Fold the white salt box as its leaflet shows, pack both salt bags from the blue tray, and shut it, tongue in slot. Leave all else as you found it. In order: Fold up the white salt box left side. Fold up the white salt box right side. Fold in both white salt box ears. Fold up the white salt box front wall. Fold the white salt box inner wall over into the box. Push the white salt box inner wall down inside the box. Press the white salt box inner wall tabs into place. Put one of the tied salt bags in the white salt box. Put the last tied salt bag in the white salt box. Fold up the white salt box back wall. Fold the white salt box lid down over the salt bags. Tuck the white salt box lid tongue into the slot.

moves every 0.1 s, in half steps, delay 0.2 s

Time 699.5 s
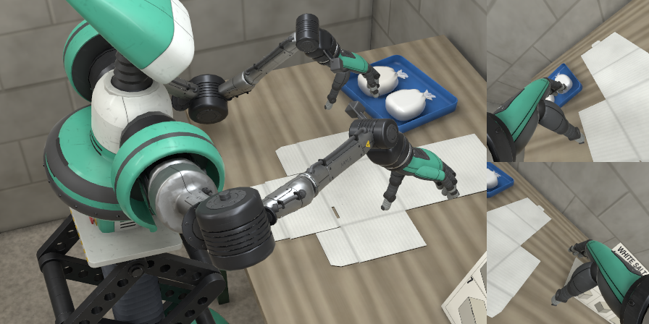C541 R565763520500600500593500537096t515488623i521606624m504606625r487607622l472604602e486705447 L546781620500600500407500463096t515512623i521394624m504394625r487393622l472396602e463787633

hold
R501500502 L501500502
R503500507 L502500508 B498499498
R509498514500498500500 L504498513500498500500 B495498497
R511498519 L503498516 B493497496
R513498523500498500500 L504498522500498500500 B492497494
R518498529500498500500 L508498527500496500500 B490496493
R521500534502496499500 L511498532 B489496492
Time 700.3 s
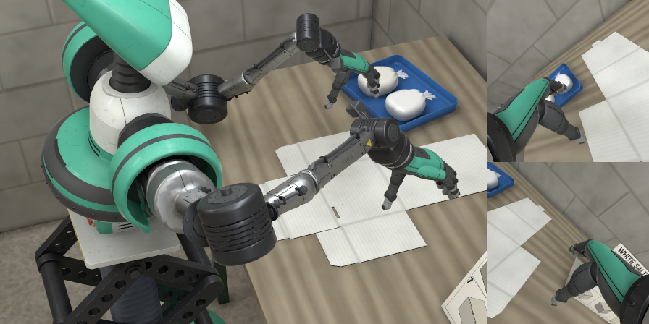C541 R565763521500600499593500537096t515488623i521606624m504606625r487607622l472604602e486703448 L546781620500600500407500463096t515512623i521394624m504394625r487393622l472396602e462787632

R522500536502496499500 L510500535500496500500 B488495491
R525498539500496500500 L510500535 B486494490
R526498541500496500500 L511498537502496499500 B485494490
R524498542501496497500 L510498540502496499500 B486495490
R524498542501496497500 L511500541499496498500 B486495490
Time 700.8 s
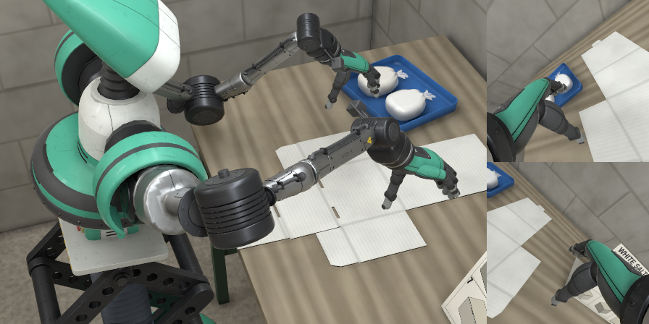C541 R565763521499600499593501537096t515488623i521606624m504606625r487607622l472604602e486697450 L547781620499600499407499463096t515512623i521394624m504394625r487393622l472396602e460785629

R527500543502496499500 L513500540499496498500 B486494490
R524500537500496500500 L510498535500496500500 B487494491
R522500532 L509498529500496500500 B488495492
R518500529502498499500 L508500527500496500500 B489496492
R516498528 L508500525 B491497493
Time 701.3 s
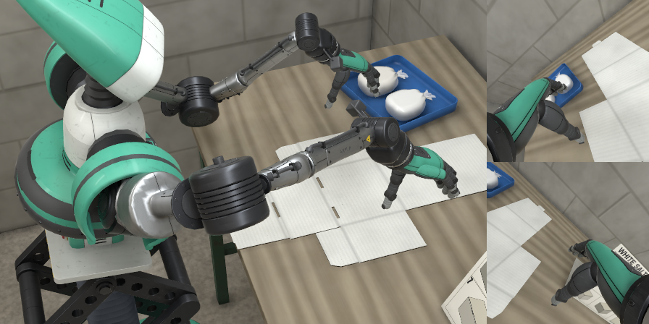C541 R565763521500600499593501537096t515488623i521606624m504606625r487607622l472604602e485694453 L546781621500600500407500463096t515512623i521394624m504394625r487393622l472396602e457783625

R513498523500498500500 L506500522500498500500 B493497495
R510500515 L505500515 B495498497
R505502506 L503500507 B497499498
R504498503
R501498502
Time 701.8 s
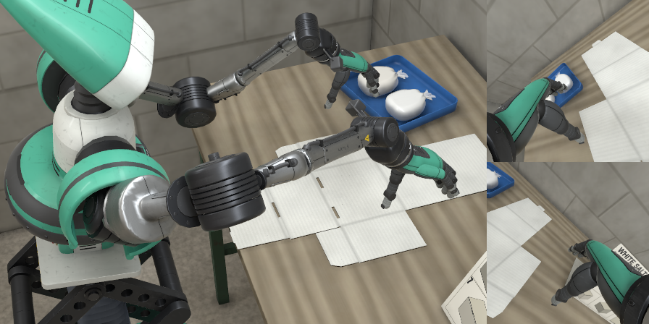C541 R565763521499600499593501537096t515488623i521606624m504606625r487607622l472604602e483694454 L546781620500600499407499463096t515512623i521394624m504394625r487393622l472396602e456781623

hold
hold
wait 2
Li499500500m500510500r500504501
Li497500500m500534493r500524499l501512505
Li495500500m501554471r501557481l504543504
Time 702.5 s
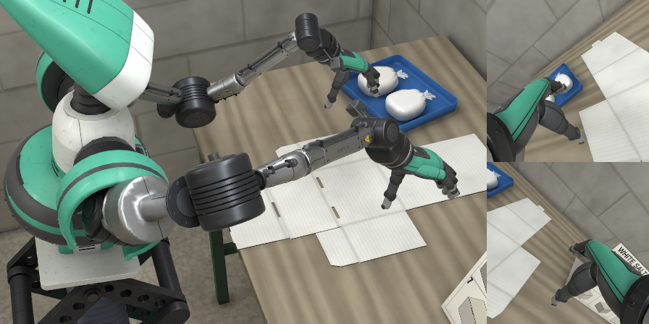C541 R565763521500600500593500537096t515488623i521606624m504606625r487607622l472604602e483694454 L546781620500600500407500463096t515512623i521394624m504394625r487393622l472396602e456781623

Li495500500m502547457r502558455l507562480
Lm502525463r503535451l505548456
Lm501507481r501510470l502519458
Lm500502493l500501479
Lm500500495r500500494l501500494
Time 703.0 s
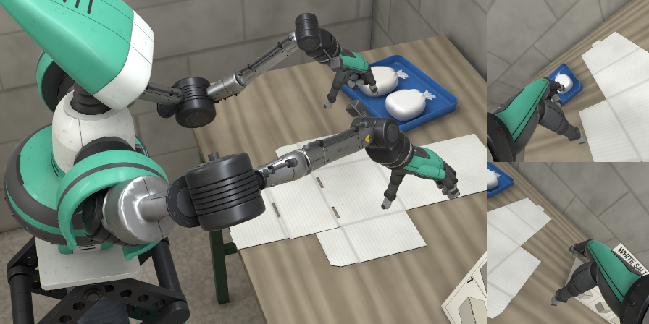C541 R565763521500600500593500537096t515488623i521606624m504606625r487607622l472604602e483694454 L546781620500600500407500463072t515512623i515395624m506456581r490460575l478463574e456781623

Ll501499497
Lr500500498l501500498
Lr500499499
Ll500500499
Ri498500500m500487500r500495501
Ri496500500m500461491r500472499l501485506
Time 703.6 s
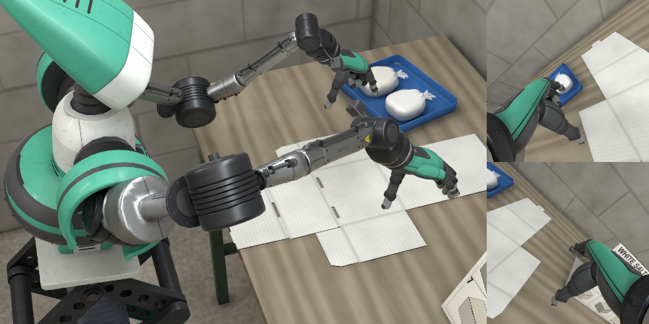C541 R565763521500600500593500537096t515488623i521606624m504606625r487607622l472604602e483694454 L546781620500600500407500463072t515512623i515395624m506456574r490460566l479461560e456781623

Ri495500500m501444468r501440477l505454502
Rm502456454r502443452l507438477
Ri498500500m502480462r506470449l506455454
Rm501495481r502493473l504484459
Rr500500493
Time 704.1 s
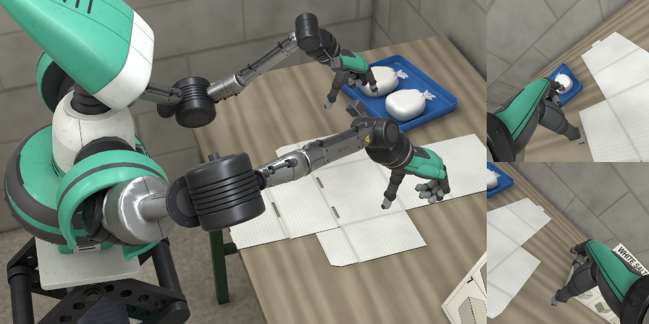C541 R565763521500600500593500536072t515488623i516604624m505545586r490541586l477544592e483694454 L546781620500600500407500463072t515512623i515395624m506456574r490460566l479461560e456781623

Rr500500496l501500495
Rm500500499l501501498
hold
hold
hold
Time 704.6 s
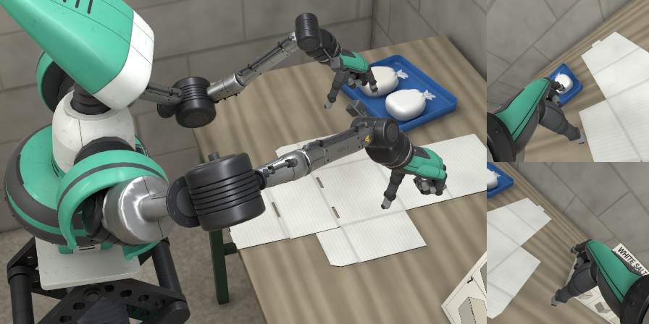C541 R565763521500600500593500537072t515488623i515606624m506543574r491540566l479539560e483694454 L546781620500600500407500463072t515512623i515395624m506456574r490460566l479461560e456781623

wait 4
R496508502502492499500t500502501i500498501e505518487 L496504500499510498500t500498501i500504502
R493518503502482499500t500505501i500496501e509536472 L490510503499522498500t500495502i500507502
R489532505504468498500t500505501i500495501 L481520502498536496500i500508501
R486542509505456497500t500508501i500494501 L475524499497550495500t500493501i500505500
R484552512507448497500t500511501i500493500 L470532501497560495500i500504499
R482554513507444497500t500507502i500497500m500500499r499500499l500500499 L470532503497564493500t500494500i500503498
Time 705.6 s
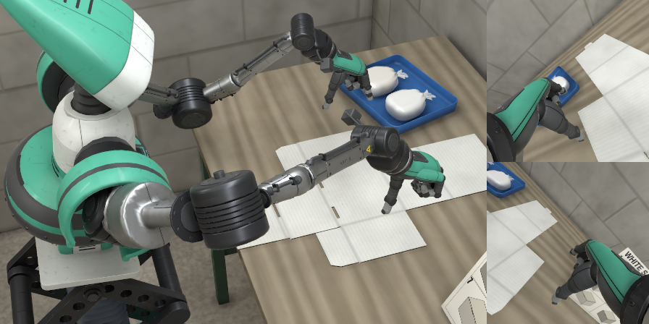C541 R564767522500600501587499549064t515491624i515598626m506543574r491540566l479539560e485700450 L544783621501600499402501478063t515508624i515404627m506456574r490460566l479461560e452784625

R481558511507444497500t500496499i500507498m500501500r499500500l500499500 L472532502495564494500t500492499
R480560510507444497500t500498498i500503498m500500501 L472532502495564494500t500490494i500506490
R478562510507444497500t500504498i500494497m500500501 L472532502497564493500t500489487i500504492
R479560512507444497500t500508496i500489493e523544511 L472532502497564493500t500494491i500505490
R483560510507444497500t500509491i500488486e525532524 L470532503495564494500t500496491i500504493
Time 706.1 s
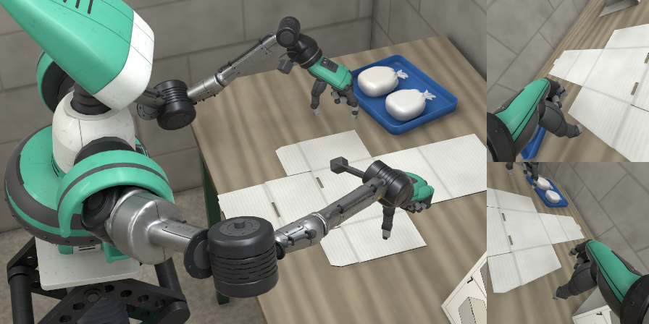C541 R559782525501600507552493585058t515497625i515597626m506544574r490540566l479539560e489717443 L537792621505600494407507536046t515495623i515413623m506456574r490460566l479461560e441789631

R485558510507444497500t501512483i501489485e526532527 L469536504496564495500t501494492i501506491
R485558510507446497500t501510486i501491490e529532533 L471536505497562495500
R486550509505450497500i500497496e530514543 L475528503497556495500t500496497i501504497
R489540505504462498500t499504497i500498499e523504540 L481524502496542497500i500502499
R495522504504476498500t499501500i500497499m500500499l500501499e517498532 L488512503497528499500t500492498i501509497m500500498r500500498l500500498
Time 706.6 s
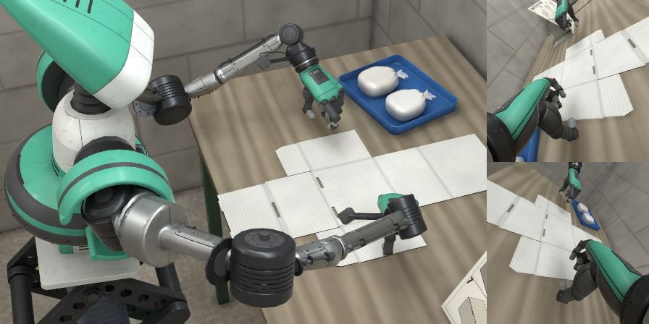C541 R554798528499599513502487599030t517515609i516576609m506544575r490540566l479539560e495727449 L529801621507599488444514582030t517484607i516422608m506456574r490460566l479461560e439787635

R498512501502488499500t500505499i501493498m500500497r500501498l500501498e509496518 L494506501499514498500t500498499i500502499m500500499r500501500l501500500
Rt500501500i500499500m500500499r500501500l500501500 L497500499500504500500t501494499i501505499m500500498r500500499l500500499
R499498498t501501500i500502501m500500501l500500501 Lt500502501i499497502m500500501r500500501l500500501
Rr500500501 L500498500
hold
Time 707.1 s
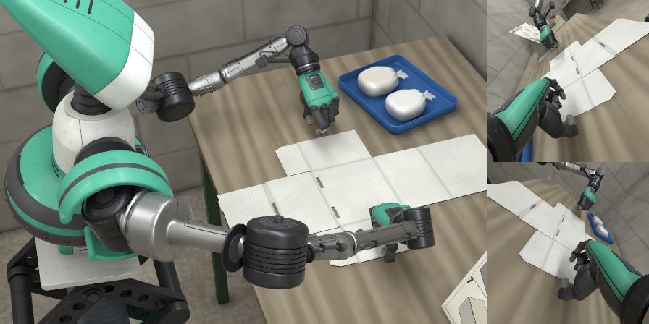C541 R552805529497599515481484597022t516520606i517571606m506544573r490540565l478540559e500727456 L526805621505599485465516592021t516478606i517428606m506456573r490460565l479461559e441786635

Lt500502500i500499500
R493496499500502500500
R480488496500504500500
R464476490499508498500
R447464486500514500500
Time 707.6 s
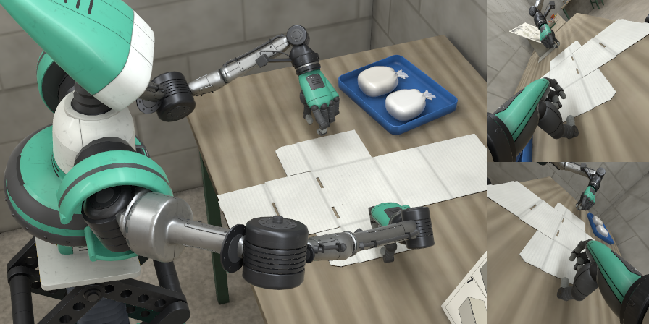C541 R552804529497599515482484597024t517519607i517574608m506544574r490540566l478539560e499727455 L526805621505599485465516592025t516481606i516426608m506456574r490460566l478461559e442786635

R433454481500518500500
R424450476500518500500
R423452477500518500500
R425460483501518502500
R437468488499514503500e443496456
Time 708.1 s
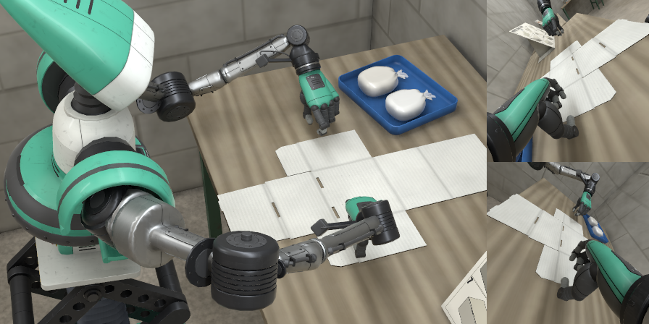C541 R537794525500599515495485599024t517519607i517574608m506544574r490540566l478539560e486720439 L526805621505599485465516592025t517481606i516426608m506456574r490460566l478461559e442786635

R454476493499510503500e460496472
R473486495498506501500
hold
R497498499
hold
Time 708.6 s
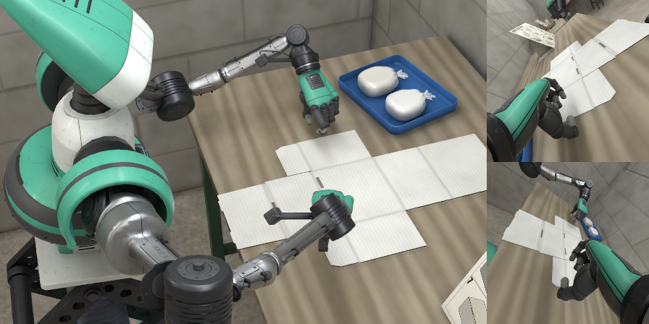C541 R522786522502599516507484599024t517519607i517574608m506544574r490540566l478539560e472719428 L526804621505599485465516592025t517481606i516426608m506456574r490460566l478461559e441786635

R500500500
R502500499
R507498492502502499500
R516494481501504497500
R526492467500506496500
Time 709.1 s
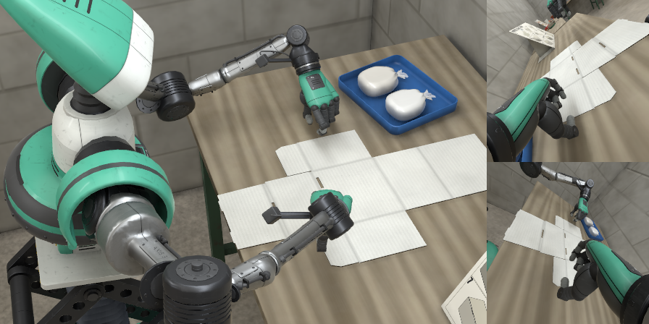C541 R522786522502599515507485599024t517519607i517574608m506544574r490540566l478539560e472719428 L526805621505599485465516592025t517481606i516426608m506456574r490460566l478461559e441786635

R535490457500510496500e479518484
R540488445502512495500e476526483
R545490436501512493500e473536480
R545494432502512495500e473544482
R544500430503512496500e477552484
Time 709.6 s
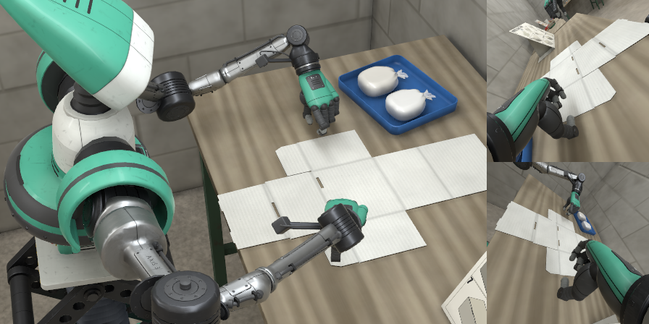C541 R530784512506598516514483598024t517519607i517574608m506544574r490540566l478539560e467724424 L526805621505599485465516592025t517481606i516426608m506456574r490460566l478461559e441786635

R542506435505512497500e479562488
R538514444506510499500e487570495 Le499502498
R533524458505506502500e497578504
R531528476505500502500e509580514
R525536497506496504500e518584524
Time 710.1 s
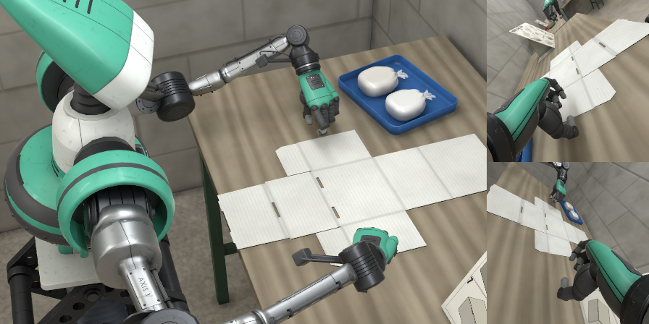C541 R542785494511597520524478595024t517519607i517574608m506544574r490540566l478539560e461740420 L526805621505599485465516592025t517481606i516426608m506456574r490460566l478461559e441786635

R524536517505492506500
R521536539503486507500
R520528555502482504500
R518520569501478502500
R514512575499476503500
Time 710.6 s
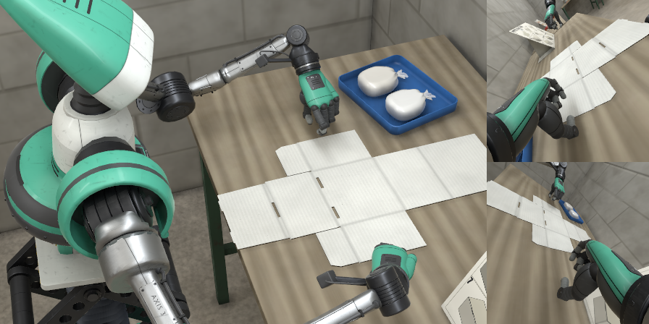C541 R549794496505596526519474595024t517519607i517574608m506544574r490540566l478539560e468762428 L526805621505599485465516592025t517481606i516426608m506456574r490460566l478461559e442786635

R511504579494476501500e558516561
R508498576493476499500e554504558
R505492571492476497500e549498556
R503490563492480497500e542496551
R503488552492482497500e534494544
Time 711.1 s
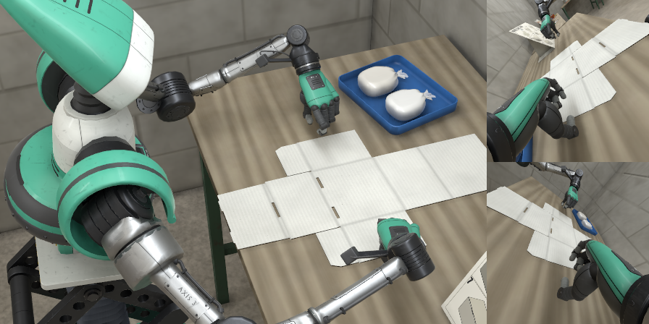C541 R552798516498597523498477597024t517519607i517574608m506544574r490540566l478539560e484770445 L526805621505599485465516592025t517481606i516426608m506456574r490460566l478461559e442786635

R501490539492486497500e527492534
R500490527495490498500
R501494515496494497500
R500496504499498498500
hold
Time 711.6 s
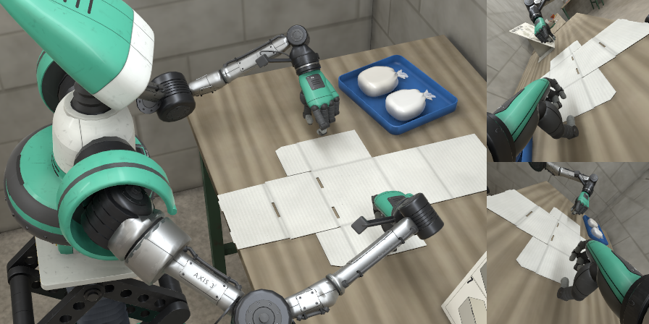C541 R553795529497599516482484597024t517519607i517574608m506544574r490540566l478539560e493768456 L526805621505599485465516592025t517481606i516426608m506456574r490460566l478461559e442786635

R500500500
hold
hold
Le493490517
Le486480536
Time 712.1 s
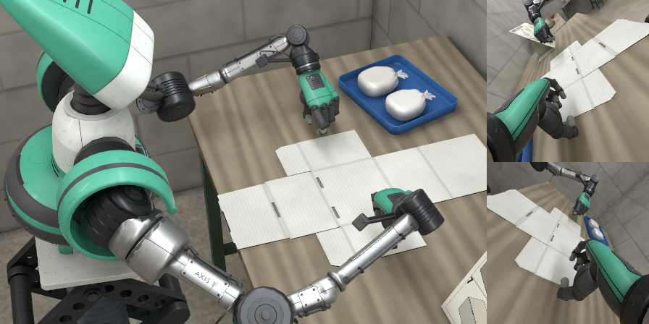C541 R553795529497599515481484597024t517519607i517574608m506544574r490540566l478539560e493768457 L526805621505599485465516592025t517481606i516426608m506456574r490460566l478461559e442786635

Le484474541
Le486470540
Le485468538
Le489474528
hold
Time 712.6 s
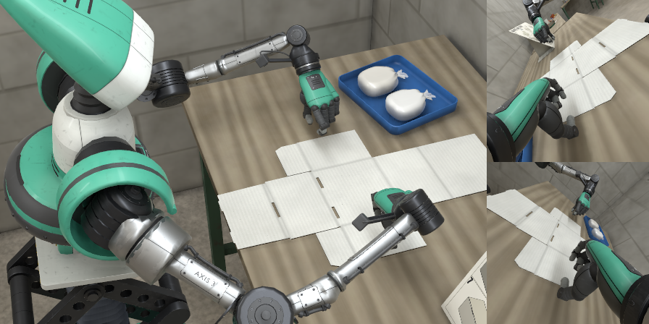C541 R553795529497599515481484597024t517519607i517574608m506544574r490540566l478539560e493768457 L526805621505599485465515592025t517481606i516426608m506456574r490460566l478461559e439780643

hold
hold
hold
R498502501
R500514500 L500500500
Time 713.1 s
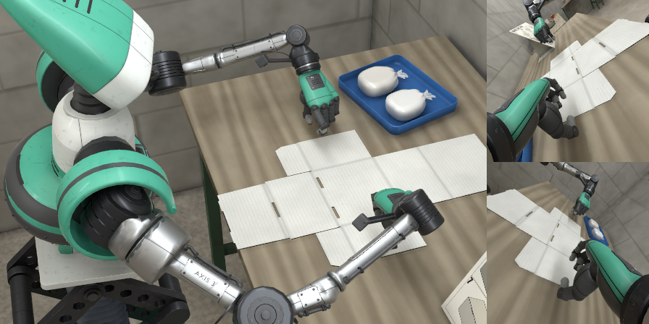C541 R553795529497599515481484597024t517519607i517574608m506544574r490540566l478539560e493768457 L526805621505599485465516592025t517481606i516426608m506456574r490460566l478461559e437777647

R500530500 L500502500
R499548503 L502510499
R499560503 L503522496
R499558503 L502530495
R498548505 L502534495501500497500
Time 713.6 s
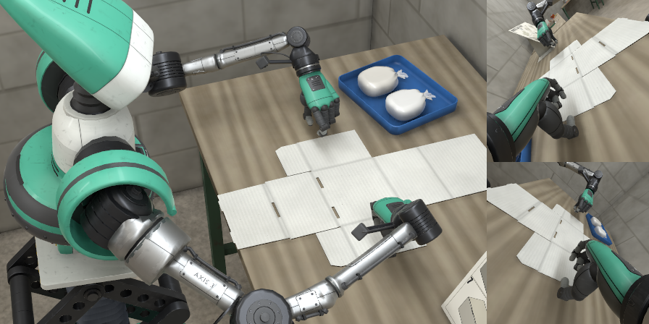C541 R553803530497599515481484597024t517519607i517574608m506544574r490540566l478539560e492770457 L526806621505599485465516592025t517481606i516426608m506456574r490460566l478461559e437777646

R496532506 L502528495
R498520505 L502520495500500500500
R497510508 L504510494
R496504511 L503504492
R496500511 L504502489
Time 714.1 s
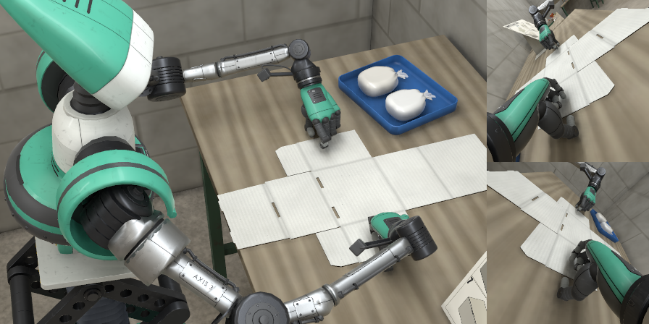C541 R553813531497599515481484597024t517519607i517574608m506544574r490540566l478539560e491774459 L527814620506599485465516592025t517481606i516426608m506456574r490460566l478461559e437780645

R497500512 L505500487
R496498511 L504498489
R495494509t499500499 L503494492
R497486508t499501499 L501486493t500498500
R496478506t500502498 L501478493
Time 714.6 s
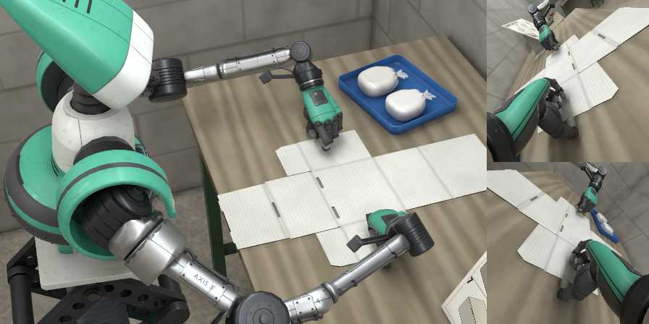C541 R552813533497599515482485597026t517518607i517574608m506544574r490540566l478539560e491774460 L528813618506599486465515592026t517482607i516426608m506456574r490460566l478461559e438780644

R496470506t500503498 L500470491
R495464509 L500464487t500496498
R493458514t500504498 L503460483
R492454520 L506458480t500495497
R491452527t501505497 L507456472
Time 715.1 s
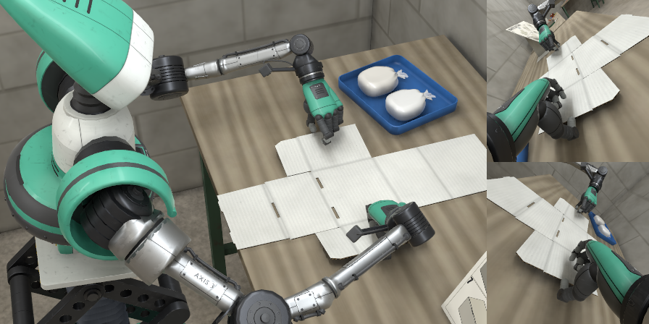C541 R551806534497599515482485597027t517517607i517574608m506544574r490540566l478539560e492773460 L528807616506599486465515592028t517483608i516426608m506456574r490460566l478461559e439779644

R491456533503502501500e512486506 L508456465497500499500t500494497
R492460539507508501500 L510460460494494496500
R492466544512516503500 L513470458489484496500
R495474545520528506500 L519478460480470496500t501497499
R498484543526540508500 L520486464472460493500
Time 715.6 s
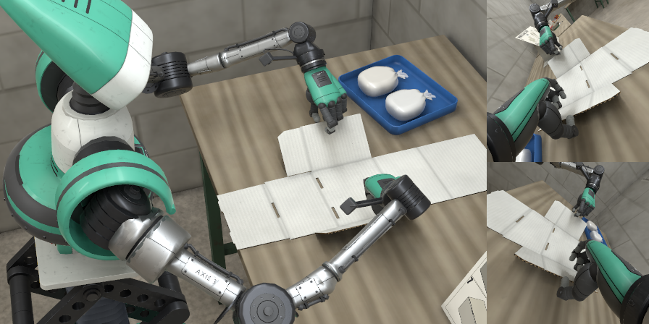C541 R550794541498598518486482597023t518521605i517574608m506544574r490540566l478539560e494769460 L530794610508598484461518590024t516480605i516426608m506456574r490460566l478461559e441777644

R502494537528550513500 L521496470469452495500t501500500
R504502531527554516500t500499501 L521502474469446499500t501501501e454536496
R503508530525554519500t501497502 L520508473469444504500t500503502
R501512530521556521500 L517512472471444505500
R498516532518558520500t500495502 L516516468473444508500t498505503
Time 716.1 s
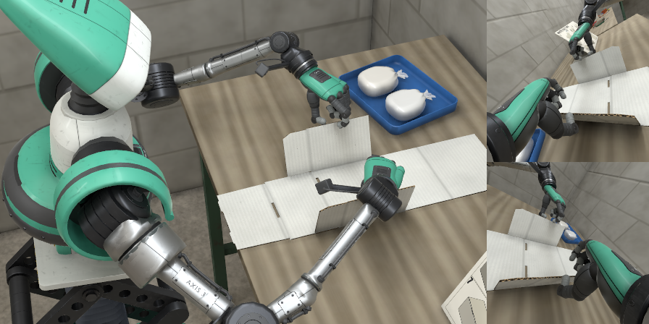C541 R549787551502592540529462588020t518523604i517574608m506544574r490540566l478539560e488774455 L535788602522592467430538560020t518476604i516426608m506456574r490460566l478461559e434783643

R492516535517556521500t500494503 L515512466473442508500t499505503
R488502535518556523500t501497501 L508504465476442509500t500503502
R481508534516556524500 L502512463475444512500
R482520533515552526500 L504522463474448515500
R486530531516546528500 L505534464474454515500
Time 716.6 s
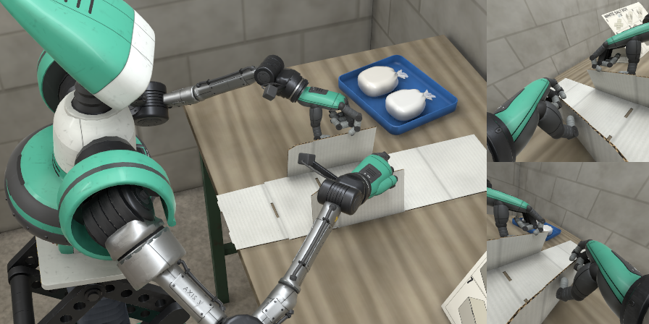C541 R548790560507586551575462554026t518518607i517574608m506544574r490540566l478539560e482781453 L538790593533586460408539506026t516481607i516426608m506456574r490460566l478461559e426792638

R491536527512536525500t501500500 L504542471476464516500t505502501
R492534520509526518500t501500500 L502538481482474513500
R494524512505514511500 L498532492488482508500t507501501i497501499
R496512506503506505500t501501500 L496526502494488505500t506496500i497507497m500500498r500500498l501500499
L498518505t506490499i498514495m500500497r500500497l501500497
